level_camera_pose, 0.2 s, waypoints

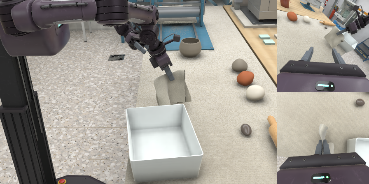R 107 573 1174, 39 92 7, 19 0 -98, 4. L 23 560 1433, 58 37 -73, -62 -38 -68, 65. Camera 721, -2 48 88, 100 5 0
R527643544539592507519500402004 L506640608558537427438462432065

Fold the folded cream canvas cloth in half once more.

R528639540537591519545500411002
